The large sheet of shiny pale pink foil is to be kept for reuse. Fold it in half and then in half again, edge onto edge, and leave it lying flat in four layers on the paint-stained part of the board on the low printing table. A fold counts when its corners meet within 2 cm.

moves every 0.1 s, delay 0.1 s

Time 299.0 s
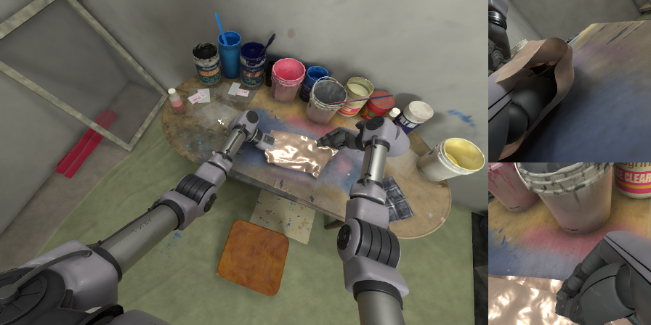C565 R569658345424564495529541587000t516540625i521551626m505549627r488543556l472540551e560610254 L532684339536592487414539533029t555396575i530357597m505347602r480356598l455377584e465625286

Li499505505m499507507
Lm499507507
Lt502500499m499507507
R499501499 Lm499507507
Lm499507508
Lt503501500i499504505m499507508
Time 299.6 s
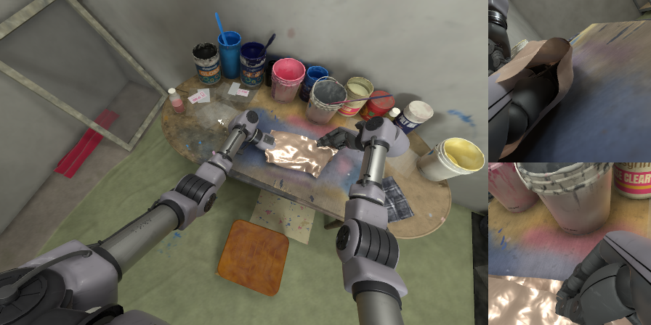C565 R569658345424565495529540587000t516540625i521551626m505549627r488543556l472540551e560610254 L532684339537592487414539532029t555396574i530357597m505347602r480355598l455377584e465625286

Lm499507508
Lm499507507
Lt503502500i499504504m499507507
Li499503503m499507507
Lt502501500m499507507
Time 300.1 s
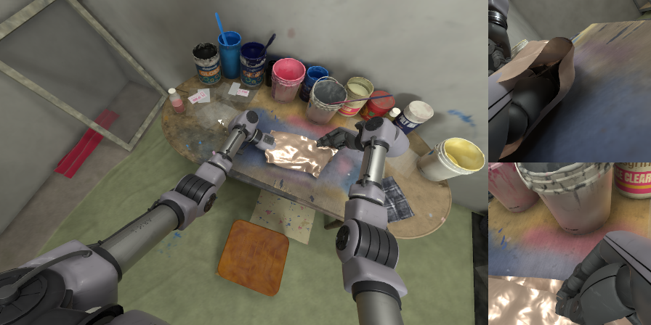C565 R569658345424565495529540587000t516540625i521551626m505549627r488543556l472540551e560610254 L532684339537592487414539532030t556396574i530357597m505347602r480355598l455377584e465625286

Li499504504m499507507
Lm499507508r500501501
Lt501500500m499507508
Lm499507508
Lm499507507
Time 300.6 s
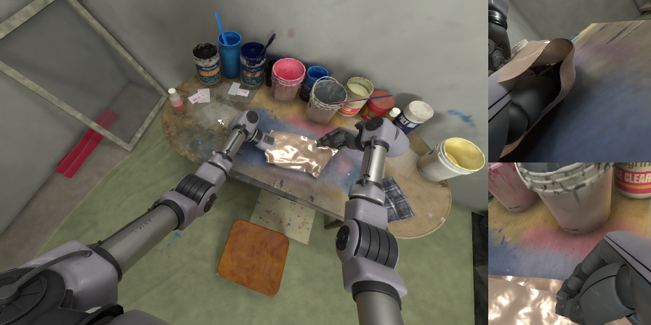C565 R569658345424565495529540587000t516540625i521551626m505549627r488543556l472540551e560610254 L532684339536592487414539532030t556396574i530357597m505346602r480355597l455377584e465625286

Lm499507507
R500504500 Lm499507507
R500509501501500499500 Lm499507508
R499513503503500499500 Lm499507508
